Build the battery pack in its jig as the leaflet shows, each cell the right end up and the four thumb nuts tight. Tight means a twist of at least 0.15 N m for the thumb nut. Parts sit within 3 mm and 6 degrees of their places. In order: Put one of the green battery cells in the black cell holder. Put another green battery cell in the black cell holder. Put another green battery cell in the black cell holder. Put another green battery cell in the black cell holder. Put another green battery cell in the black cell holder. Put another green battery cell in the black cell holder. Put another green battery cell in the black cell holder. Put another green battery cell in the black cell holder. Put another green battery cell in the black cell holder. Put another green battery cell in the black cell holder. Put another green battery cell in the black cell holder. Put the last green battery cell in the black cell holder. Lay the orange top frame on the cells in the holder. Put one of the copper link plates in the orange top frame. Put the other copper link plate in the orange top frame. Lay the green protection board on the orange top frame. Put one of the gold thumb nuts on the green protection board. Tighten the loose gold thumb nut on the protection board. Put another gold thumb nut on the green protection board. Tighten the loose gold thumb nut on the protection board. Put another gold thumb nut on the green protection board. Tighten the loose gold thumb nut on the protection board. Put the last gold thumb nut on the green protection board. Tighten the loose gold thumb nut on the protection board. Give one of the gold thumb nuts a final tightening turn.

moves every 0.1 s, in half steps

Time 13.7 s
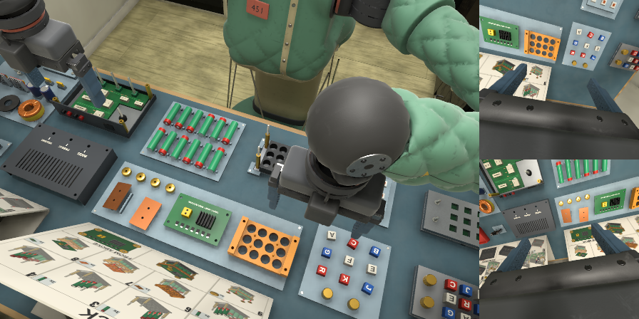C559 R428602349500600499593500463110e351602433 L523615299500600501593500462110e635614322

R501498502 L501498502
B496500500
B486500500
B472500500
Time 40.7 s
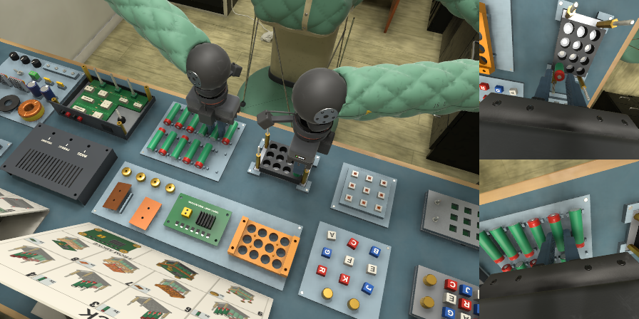C559 R482671378501600499593499463017e396573462 L529657345499600500537500593026e652608372

R499486503 L499490503
R497472503 L499482503
R499460503e503488503 L497474503
R501456504499500498500 L500470504
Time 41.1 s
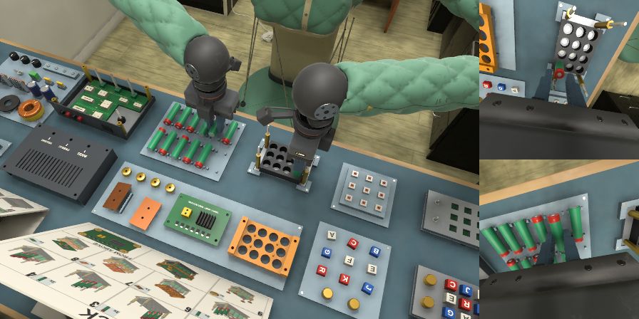C559 R482666378501600499593499463017e396571463 L529654345499600500537501593026e652607372

R505454502502504493500 L500468504
R504460500505510485500 L501466502e490486497
R506460498509514479500 L498466501
R507460497509516478500 L499466503500500500506
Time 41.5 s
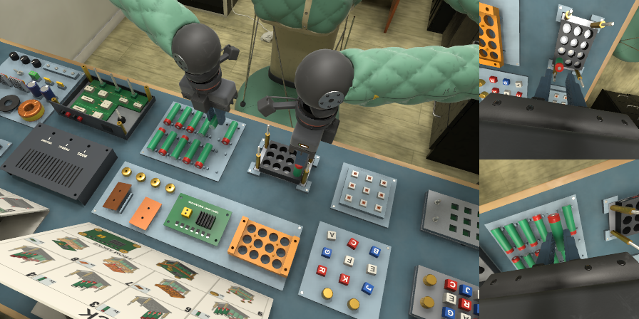C559 R483657377512599503589491456017e394570465 L529647345499600500537501593026e652603372

R509460496509518478500 L500468504
R511458496511518477500 L500466504
R513458495510518475500 L500464506
R513462495510518475500e490528502 L500464506
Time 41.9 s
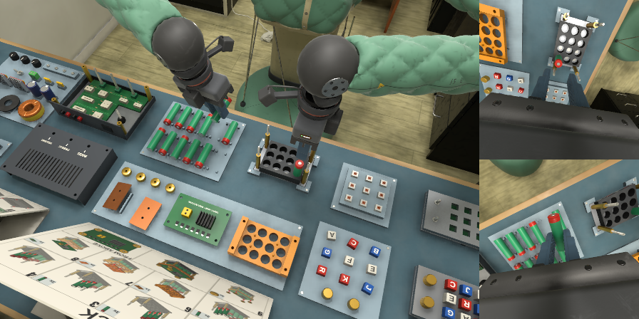C559 R486650376529595508580480443017e390574468 L529641346499600500537500593032e652601373

R513462495511520472500 L500462506e489488500
R513462495511520472500 L501464508
R513466495511520472500 L501464508
R513474495511522472500 L501466508
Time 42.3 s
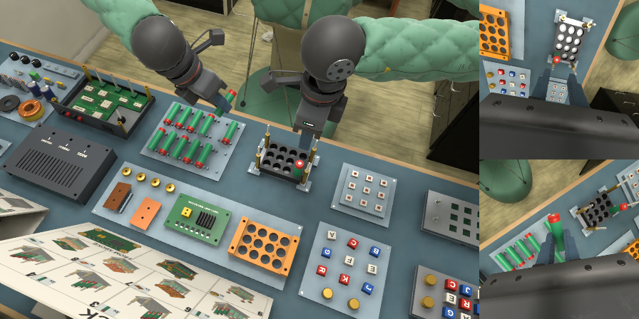C559 R488643375548587510566472431017e387579470 L529634347499600500537501593032e652598373

R517482494511522472500 L501468508
R519486493512522470500 L501470508
R519488493512522470500 L503476507
R518488491512522470500e488546496 L503480507
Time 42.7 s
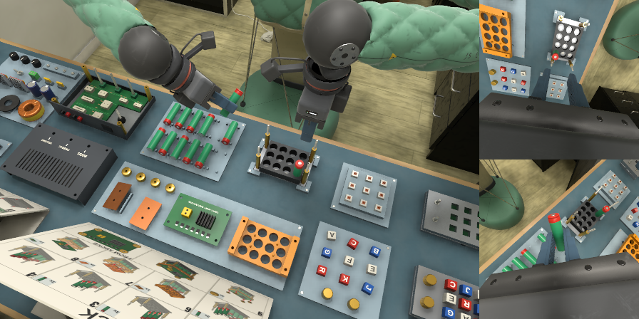C559 R492641373566575508547467418017e383587471 L530629348499600500537500593032e652596374

R522488490510522471500 L497484510
R521488488510522471500 L493488511
R521490488512522470500 L488490513
R521490488512522470500 L484490514
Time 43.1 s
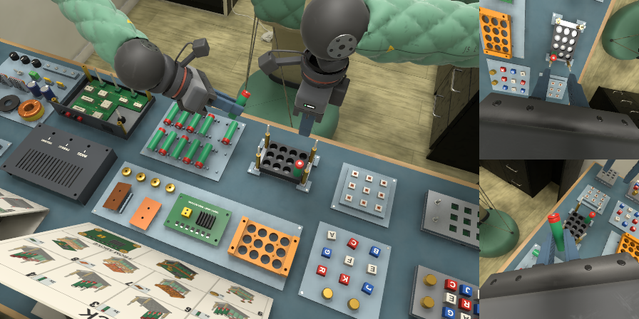C559 R497639370581559502527467410017e381595472 L528627350499600500537500593032e651595374

R523488487512524470500 L481492518
R521488488510522471500 L479494518
R523488487510522471500e494550496 L477494519
R523488487511522472500 L477494519
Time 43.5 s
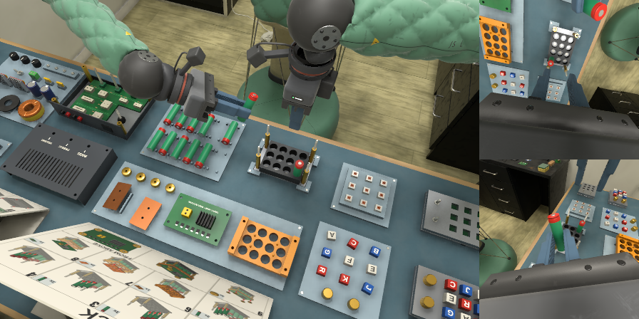C559 R502637367591541492505471404017e378604473 L524626353499600500537500593032e647594373

R523488487511522472500 L477494519
R521488488511520472500 L478494517
R520490486511520472500 L480496514e474494493
R520490486509520473500 L483496511
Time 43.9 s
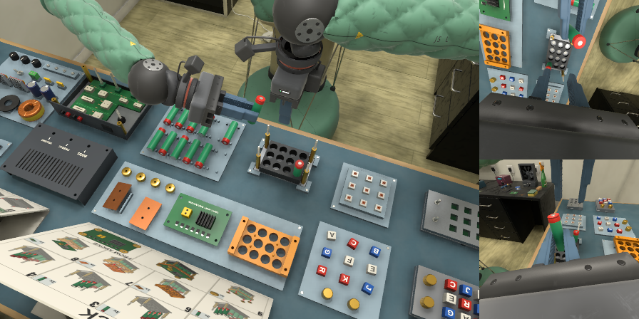C559 R506636364595524481486481403017e377613473 L519626356499600500537500593032e643592372

R521490488510518475500 L488494509
R521490488510518475500 L492496507
R524490489509518478500 L496496506
R524490489507518478500
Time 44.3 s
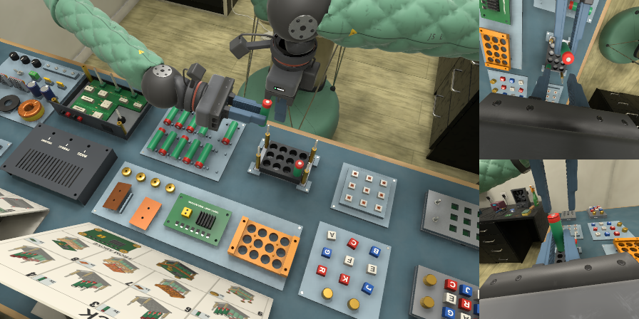C559 R511634361595510470471491405017e377623473 L518625357499600500537500593032e641591371

R524490489507516478500 L499496503
R524492489508514480500
R526494488504508488500
R526494490
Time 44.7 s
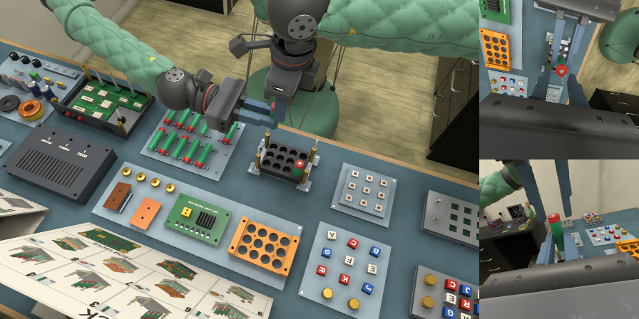C559 R516633358593501463463498407017e378632471 L518625357499600500537500593032e641591371

R523496493
R518496496500502500500
hold
R503498501
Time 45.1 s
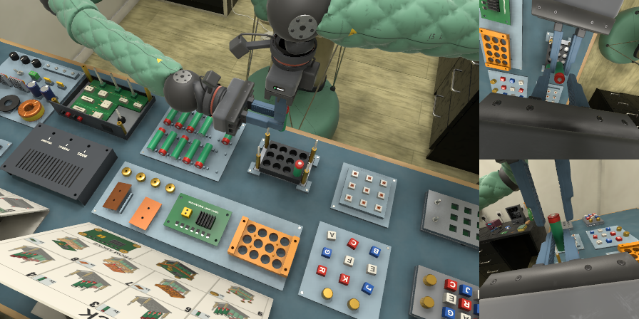C559 R519633357593501462462498407017e380633468 L518625357499600500537500593032e641591371

hold
hold
R501496502 L501498502497500499468
hold
L500496504500500500500
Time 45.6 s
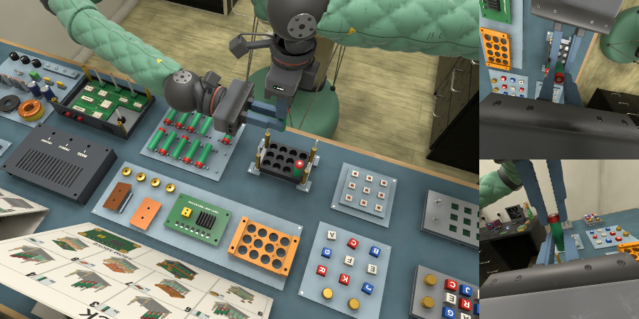C559 R519633357593501462462498407017e380633468 L518625356500600499537501593017e641591371

hold
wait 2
R501498502500500500515
R501498502500500500506
hold
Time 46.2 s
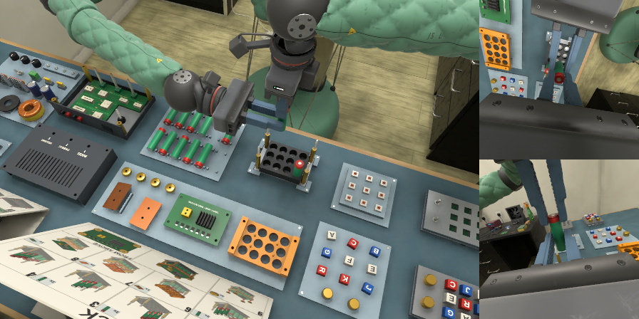C559 R519633357593501462462499407031e380633468 L518625357499600499537501593017e641591371

hold
hold
L501498502
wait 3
R492496507
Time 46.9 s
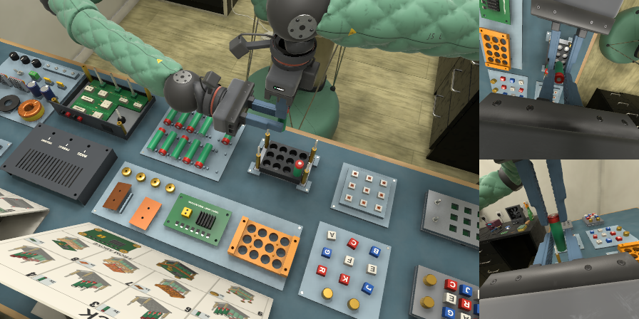C559 R519633357593501462462499407023e380633468 L518626357499600500537501593017e641591371

R483496511 L501496502
R471496513 L506498500
R468496516498498501500e488500519 L514500497
R466498517496494508500 L521502494
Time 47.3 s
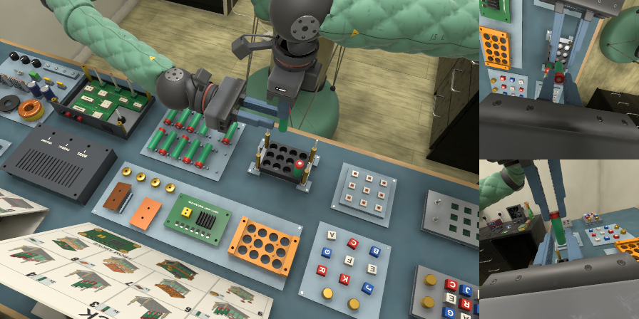C559 R514633359593501463463498407023e378632472 L519626356499600499537501593017e643591372

R468498518493488515500 L526502490
R473500519492484520500 L532504488
R473504519491484522500 L534506487
R471504519491484522500 L533506490
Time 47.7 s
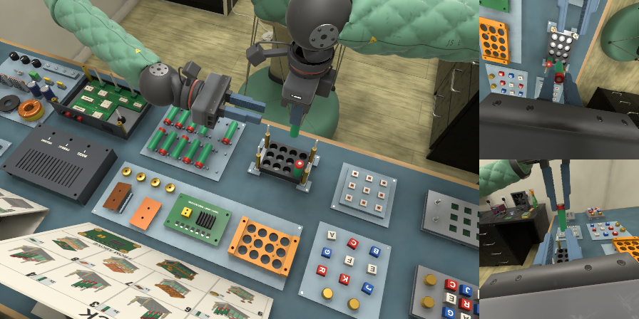C559 R507634362595511471472489404023e375623475 L525627353499600500538501593017e648593373

R469506520489482523500 L530506489
R470506522490480525500 L522506492
R470506522491480527500 L519510493
R470506522491480527500 L511512496
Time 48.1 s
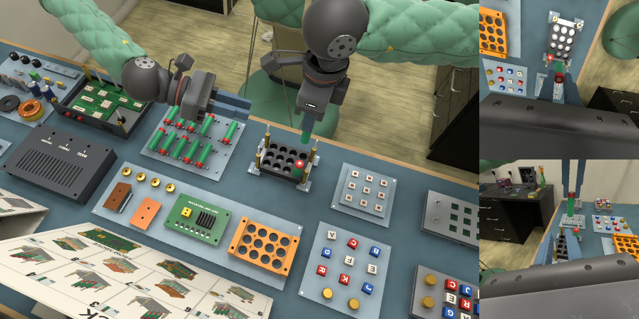C559 R501636366595526483488479403023e374614478 L530630351499600500537501593017e653596374

R470506522488480526500 L504516500
R468506523487480528500e507462495 L499520503
R468508523488478530500 L499524503
R470506522490478529500 L501526502
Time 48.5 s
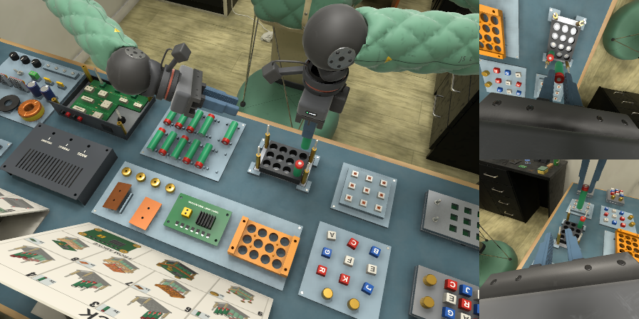C559 R494638370590543493508470405023e374605479 L531634351499600500537501593017e654598374

R471506519489478528500 L501530502
R473506519487478528500 L498532501e494514496
R473508519488478530500e517462487 L498534501
R473508519488478530500 L499530503
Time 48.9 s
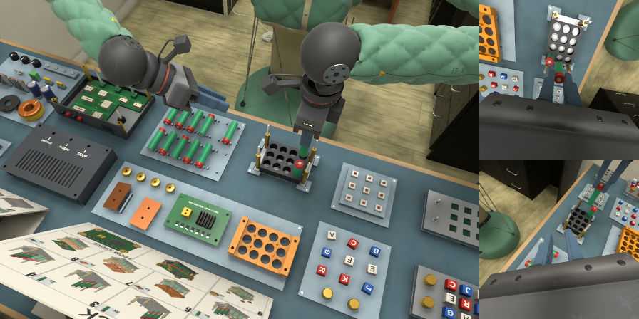C559 R488640374580560502529465411023e376598479 L531642351499600500537501593017e654600374

R475504518488476530500 L499528503
R477506517488478530500 L499526503
R478508515488478530500 L499526503
R481512513488478530500 L501522502
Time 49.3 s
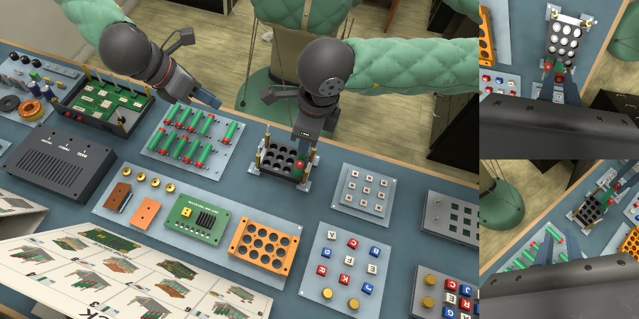C559 R483642377564576508550466420023e378590478 L530648351499600500537501593017e654604374

R485516512490478529500e521468477 L503518501
R487520511488478530500 L503512503
R486522509488478530500 L501508504
R486524509489480528500 L499504503
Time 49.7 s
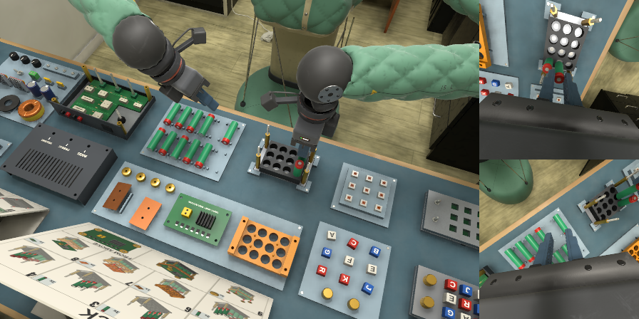C559 R480646378546588509568472432023e382583476 L531652351499600500537501593017e655605373

R486526509489480528500 L498502501
R488526509489480528500 L501500502
R488526509488480526500 L501500502
R488526509490482525500
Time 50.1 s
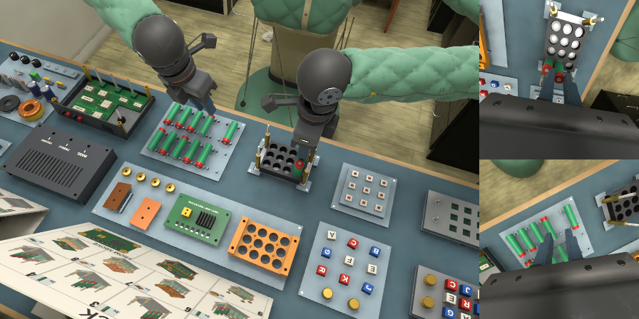C559 R477652380527596507581481445023e385579474 L531653351499600500537501593017e655605373

R488526507490482525500e520484480 L499498503
R489526506489482523500
R491526505491482522500
R492526507491486521500 L499496503
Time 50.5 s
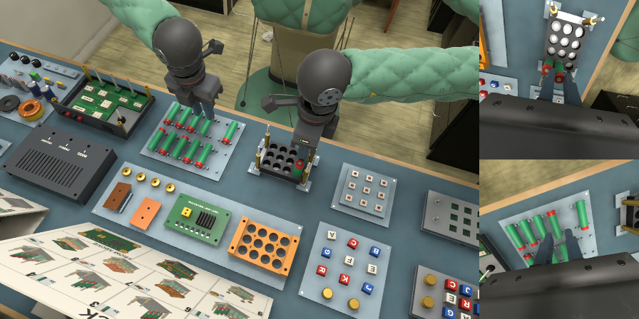C559 R475658380510599503590492457023e388575471 L531653351499600500537501593017e655606373

R495524504492488518500
R498522505495492510500e515500482
R499522503498496505500
R499520503
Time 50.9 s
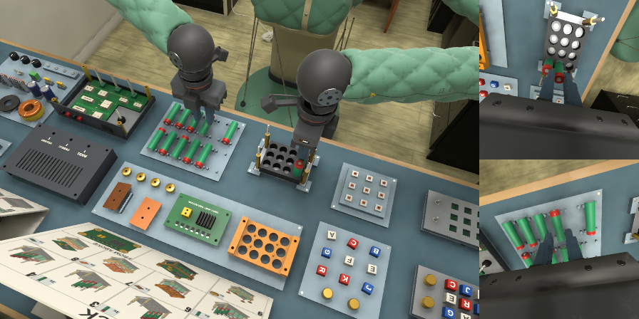C559 R475663381501600499593499463023e390573469 L531653351499600500537501593017e655606373

R499522503
R499520503
R501518502
R501516504
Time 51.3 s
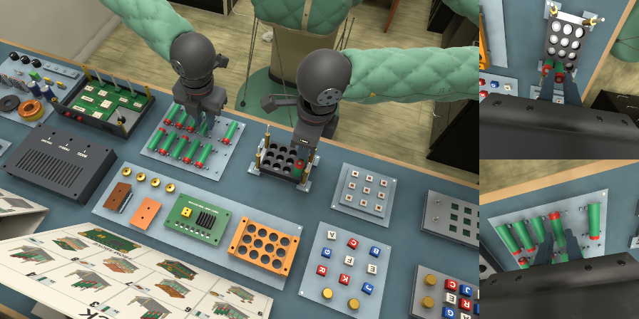C559 R475668381501600499593499463023e390575468 L531653351499600500537501593017e655606373

R500514504
R499512503
R499508503
hold
